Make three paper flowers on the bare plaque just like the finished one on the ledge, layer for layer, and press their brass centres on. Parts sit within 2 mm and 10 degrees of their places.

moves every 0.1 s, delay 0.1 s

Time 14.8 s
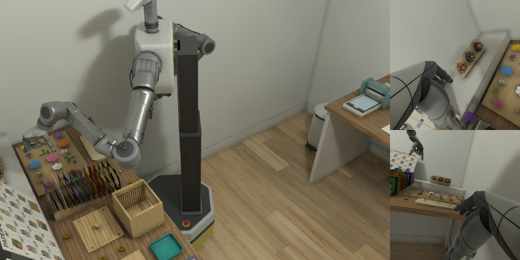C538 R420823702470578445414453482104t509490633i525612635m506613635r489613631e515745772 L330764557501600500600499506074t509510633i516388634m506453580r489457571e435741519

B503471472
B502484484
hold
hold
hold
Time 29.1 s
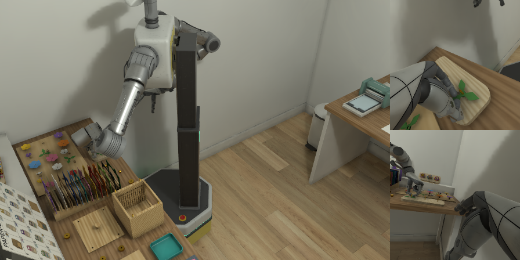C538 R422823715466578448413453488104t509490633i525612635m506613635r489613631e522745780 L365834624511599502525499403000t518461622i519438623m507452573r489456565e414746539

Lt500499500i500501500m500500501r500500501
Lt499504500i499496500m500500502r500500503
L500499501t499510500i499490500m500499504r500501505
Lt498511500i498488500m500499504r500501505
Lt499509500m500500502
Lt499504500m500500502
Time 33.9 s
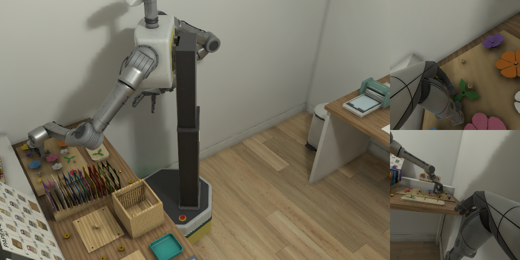C538 R422823715466578448413453488104t509490633i525612635m506613635r489613631e523745780 L292836623500600500572500431006t517465622i518432624m507453580r489457571e383759568

hold
Li501505500
Lt500497499i500503499r500500499
Lt500495498i500503498m500500497r500500497
Lt501494498i501505498
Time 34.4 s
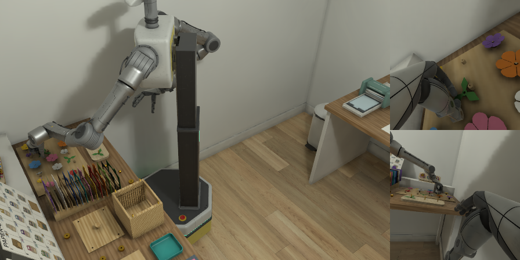C538 R422823715466578448413453488104t509490633i525612635m506613635r489613631e523745780 L292836623500600500572500431000t518461623i519437624m507453580r489456571e383758568

Lm500500496r500500497
L501498500i501504498m500500497r500500497
L501496501i500505498m500500497r500500497
L500492501i500504498m500500497r500499497
L500490501t500496499
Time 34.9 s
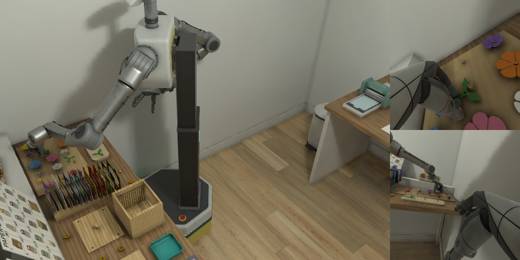C538 R422823715466578448413453488104t509490633i525612635m506613635r489613631e523745780 L292836623500600500572500431000t518459623i519437623m507453574r489456566e383758568

L500492500
hold
Lm500500501r500500501
hold
L501498500
L502491500500501500500
L505484501500502500500
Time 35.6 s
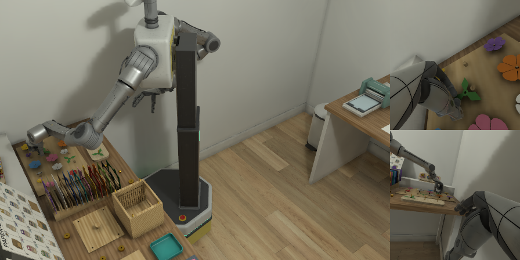C538 R422823715466578448413453488104t509490633i525612635m506613635r489613631e523745780 L292833623500600500572500431000t518459623i519437624m507453573r489455565e383757567

L516478505500505500500
L530477509500507500500
L543480512500509499500
L551486515500509499500
L555493516501509499500
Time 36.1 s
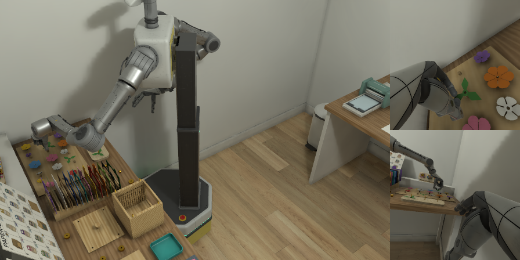C538 R422823715466578448413453488104t509490633i525612635m506613635r489613631e523745780 L302824626500600500566500425000t518459623i519437624m507453573r489455565e388754559

L556497516501509498500
L559499516500509498500i501504498m500500499r500500499
L561500518500509498500
L560501517501509499500
L556502516501509499500t500496498m500499499r500499499
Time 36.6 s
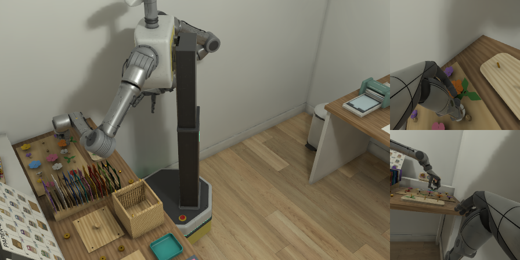C538 R422823715466578448413453488104t509490633i525612635m506613635r489613631e522745780 L330822634501600500553499415000t518459623i519437623m507453573r489455565e401755551

L550504513500509498500
L542506511500508498500
L525509506500505499500
L512511502i500502500
L502507500t499503501i499499501m500500505r500501506
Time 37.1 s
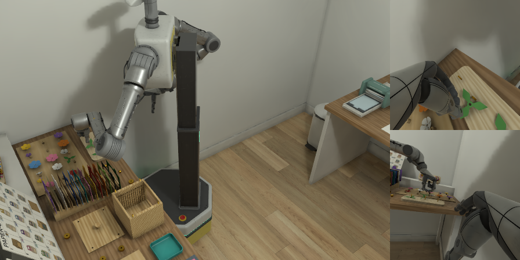C538 R422823715466578448413453488104t509490633i525612635m506613635r489613631e522745780 L353825640502600500542499409000t519456621i520440622m507452572r489454564e411758548

L501503500i499499501m500501505
Li500499501r500501506
Li500500501m500500502r500501503
L500499500t500503500i500498500m500500502
L500499499500495500500t499507500i499495500m500500502
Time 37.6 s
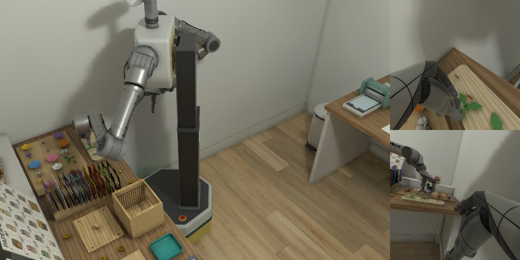C538 R422823715466578448413453488104t509490633i525612635m506613635r489613631e522745780 L354827640503600500541499409000t518459622i519439624m507453577r489456571e412759549

L500499498500489500500t499509500i499491500m500500502
L501500497500484501500t499508500m500500502
L501500495500481502500
L501500493500480502500
L500500491499480501500
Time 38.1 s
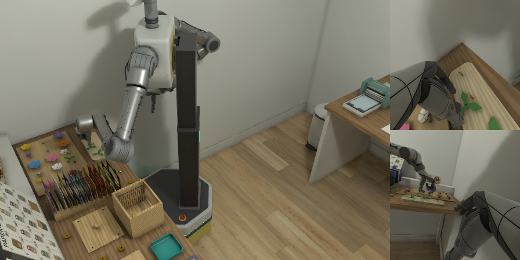C538 R422823715466578448413453488104t509490633i525612635m506613635r489613631e522745780 L353827639502600501559499419011t517468622i518430624m507453580r489457571e420765551

L499501491499481501500
L499502492499482501500
L500505495499487501500
L501507498499492501500
hold
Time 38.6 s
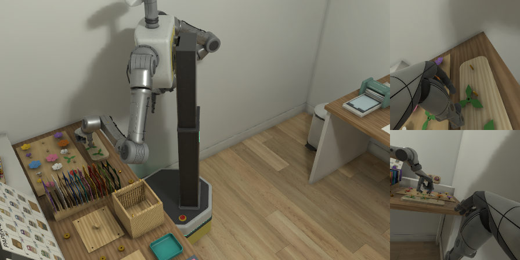C538 R422823715466578448413453488104t509490633i525612635m506613635r489613631e522745780 L353828635501600501581499441012t516469622i518430624m507453580r489457571e434773557

L500502500
hold
hold
hold
hold
L499506500
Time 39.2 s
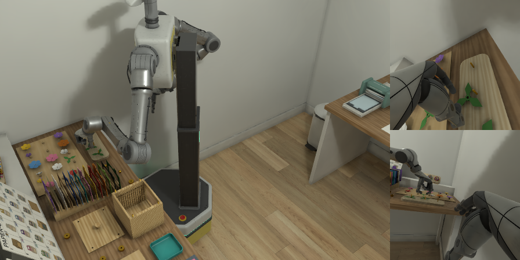C538 R422823715466578448413453488104t509490633i525612635m506613635r489613631e522745780 L353829635500600500582500443012t516469622i518430624m507453580r489457571e435775559

L498513499
L499515499
L500513500
hold
hold
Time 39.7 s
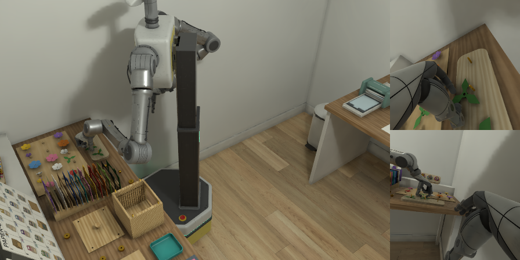C538 R422823715466578448413453488104t509490633i525612635m506613635r489613631e522745780 L353835635501600500582499443012t516469622i518430624m507453580r489457571e436776560

L501500500
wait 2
Li499500500
Lt500497500i500503500
L500500500t501496500i501505500
Lt501496500i501505500
Lt501496500i501505500
Lt501496500i500505500
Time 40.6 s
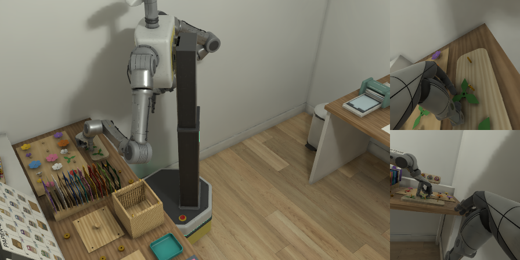C538 R422823715466578448413453488104t509490633i525612635m506613635r489613631e522745780 L353835635500600500582500443007t517466622i519433624m507453580r489457571e436776561

Lt501496500i500505500
Lt501496500i500504500
Lt500498500i500502499
Lt500497499i501504498m500500497r500500497
hold
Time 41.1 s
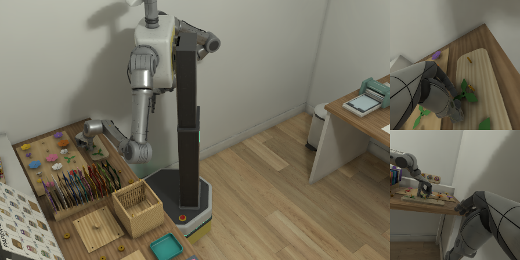C538 R422823715466578448413453488104t509490633i525612635m506613635r489613631e522745780 L353835635500600500582500443001t518462623i519437624m507453580r489457571e436776561

Lt500495498i501505498m500500496r500500497
Lm500500497r500500497
L501499501m500500497r500500497
L500497501m500500497r500500497
L500494501
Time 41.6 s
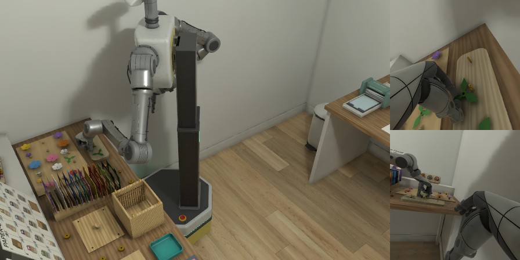C538 R422823715466578448413453488104t509490633i525612635m506613635r489613631e522745780 L353835635500600500582500443001t518462622i519437624m507453575r489456566e436776561

L500492500t500496499m500499498r500499498
L500492499
hold
hold
hold
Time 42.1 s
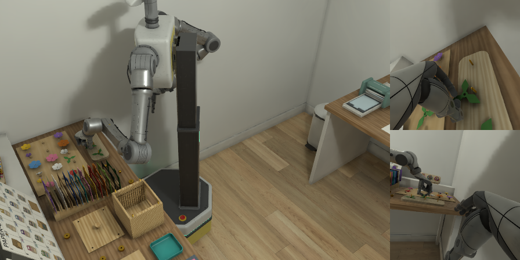C538 R422823715466578448413453488104t509490633i525612635m506613635r489613631e522745780 L353832635500600500582500443000t518461622i519438623m507452572r489455564e435775560

hold
hold
L499500500
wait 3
L500497500501505500500
L500494501502510500500
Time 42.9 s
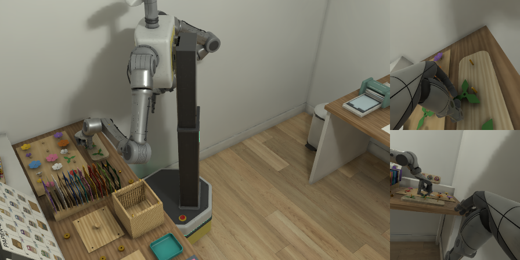C538 R422823715466578448413453488104t509490633i525612635m506613635r489613631e522745780 L352832635500600500582500443000t518461622i519438623m507452572r489455564e435775560

L500491501502514499500
L501489503502516498500
L502487506502517498500
L504487509502518498500
L505491511502517498500
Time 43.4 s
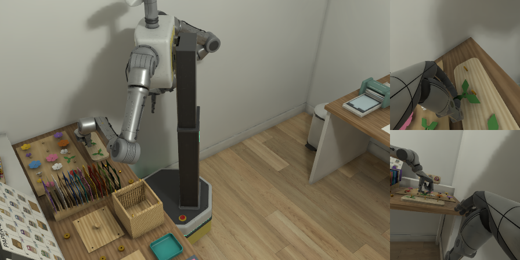C538 R422823715466578448413453488104t509490633i525612635m506613635r489613631e522745780 L353827637502600503564501423000t518461622i519438623m507452572r489455564e425766551

L505497512502516498500
L504501510502512499500
L502504506501507499500
hold
L501501501500501500500
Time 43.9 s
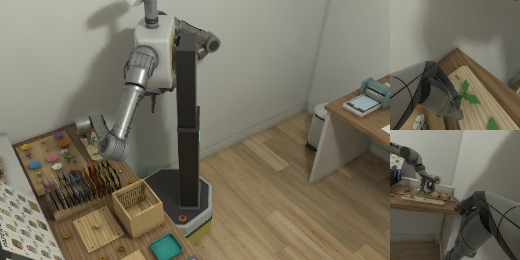C538 R422823715466578448413453488104t509490633i525612635m506613635r489613631e522745780 L355827641505600504547501412000t518460622i519439623m507452572r489455564e414760548

L501499500500501500500
hold
hold
L499502500500499499500
L498504499500498498500
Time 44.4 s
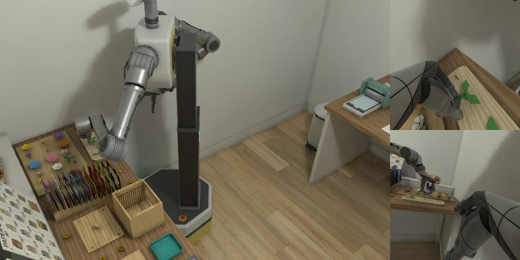C538 R422823715466578448413453488104t509490633i525612635m506613635r489613631e522745780 L355827641505600504546501411000t518460622i519439623m507452572r489455564e414759548

L498506499
L499508499500499500500
L501511500
L501512501
L501511501
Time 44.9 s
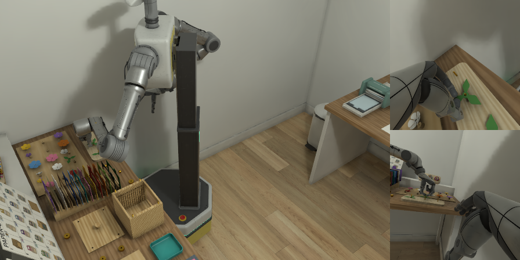C538 R422823715466578448413453488104t509490633i525612635m506613635r489613631e522745780 L354831641506600504548500412000t518460622i519439623m507452572r489455564e414761549

L501509500
L501505499
hold
L501500500
hold
hold
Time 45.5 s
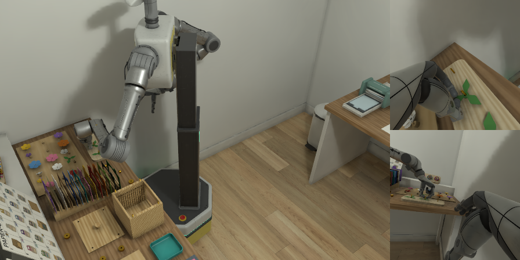C538 R422823715466578448413453488104t509490633i525612635m506613635r489613631e522745780 L354835641506600504548501412000t518460622i519439623m507452572r489455564e414762551

hold
Lt500498499r500500501
Lt499503500i499496500m500501503r500500503
L500499501t499508500i499491501m500501505r500501506
Lt498510500i498489501m499500503r500501506
Lt498510501m499500502r500501505
Lt499508501m500500505
L501499500t499504500i500499500m500501504
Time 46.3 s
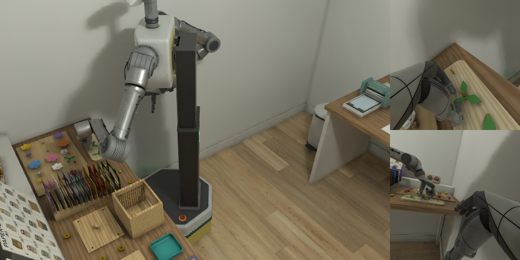C538 R422823715466578448413453488104t509490633i525612635m506613635r489613631e522745780 L354835641506600504548501412012t517469622i518429624m507453576r489457570e414762551

L501499500t500499500m500500502
Lm500500501
L500499500
L500496500
L500491500
L500489500499497500500
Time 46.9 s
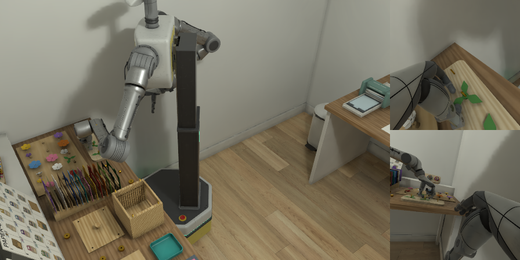C538 R422823715466578448413453488104t509490633i525612635m506613635r489613631e522745780 L354834641506600504548501412014t516471622i518428624m507454580r489457572e414762551

L500490499499492500500
L498491497498486501500
L496491494497483501500
L493491492497481501500
L490492488497480502500
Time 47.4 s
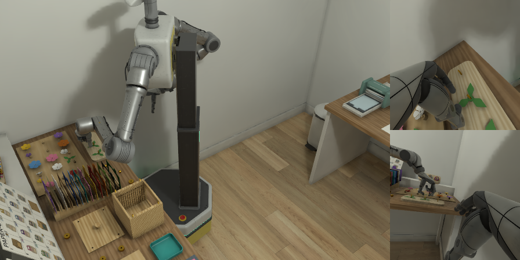C538 R422823715466578448413453488104t509490633i525612635m506613635r489613631e522745780 L353829639505600503562499422014t516471622i518428624m507454580r489457572e420766552

L488493486497480502500
L487495483497481502500
L486496482496481502500
L486497481496480502500
L486498481497480501500
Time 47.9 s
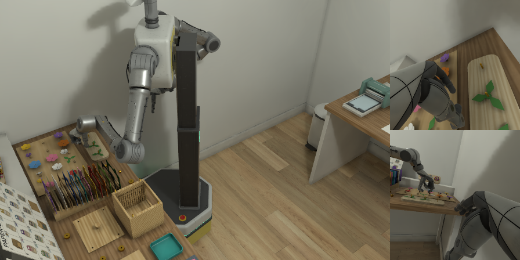C538 R422823715466578448413453488104t509490633i525612635m506613635r489613631e522745780 L347826631503600499585497447014t516471622i518428624m507454580r489457572e429772557

L486500481497481501500
L485500481496481502500
L485500482496481502500
L486501483496481501500e499511516
L486501483496480501500e497511517
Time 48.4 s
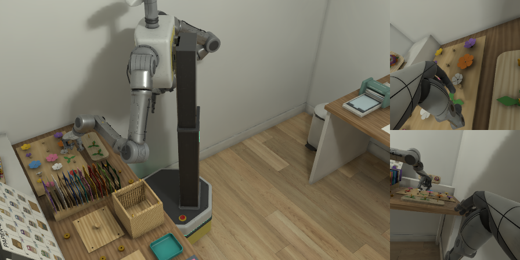C538 R422823715466578448413453488104t509490633i525612635m506613635r489613631e522745780 L340826622502600495598497479014t516471622i518428624m507454580r489457572e432779565

L487501484496480502500e496512519
L489502487496481502500
L491503489496481501500
L493503491497482501500
L495505494497486501500
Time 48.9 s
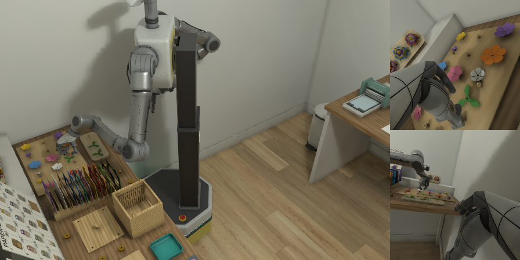C538 R422823715466578448413453488104t509490633i525612635m506613635r489613631e522745780 L334827614503600491599498514014t516471622i518428624m507454580r489457572e431784574

L498509498498492501500
L499509500
hold
hold
hold
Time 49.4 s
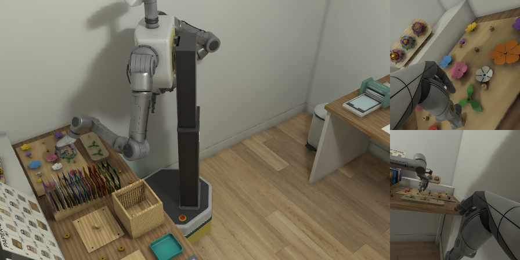C538 R422823715466578448413453488104t509490633i525612635m506613635r489613631e522745780 L332830612503599489596500527014t516471622i518428624m507454580r489457572e430787579

L502504499500495500500t500498500i500501500
L502509498500490500500t500496499i500504499m500499498r500499498
L502511499500490500500t500499500i500501500m500499500r500499500
L501509500500494500500i500501500
L501509500500497500500r500501501
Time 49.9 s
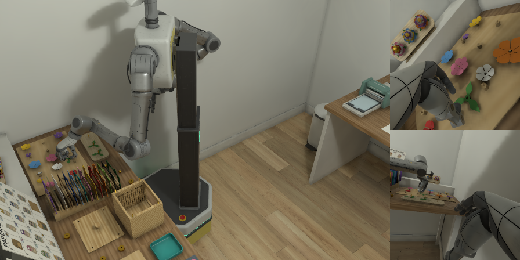C538 R422823715466578448413453488104t509490633i525612635m506613635r489613631e522745780 L333833612505599489593500536010t517468622i518430623m507453579r489456570e431789583

L501508499
L500505499
L500501500
hold
Li500499501
Lt500498500i500501501
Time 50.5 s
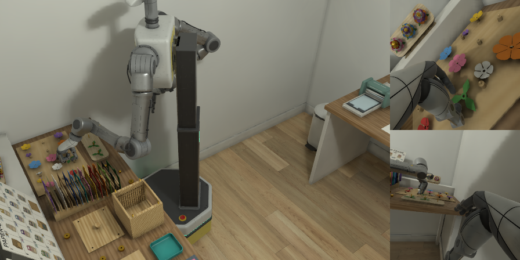C538 R422823715466578448413453488104t509490633i525612635m506613635r489613631e522745780 L333836612505599490592500539012t516469622i518430623m507453580r489457571e431790585

Lt501495500i501504501
Lt501495500
Lt501495500i501505500
Lt501495500i500505500
Lt501495500i500505500
Lt500499500i500501500
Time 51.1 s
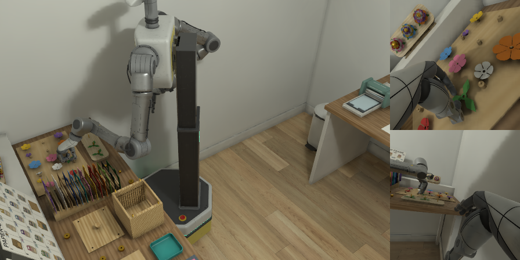C538 R422823715466578448413453488104t509490633i525612635m506613635r489613631e522745780 L333836612505599490592500539003t517463622i519435624m507453580r489457571e431790585

Lt500496498i500503498m500500499r500499499
Li500504498m500500496r500500497
Lr500500497
Lt500496499i501504499m500500497r500500497
L500498499t500496499m500500497r500500497
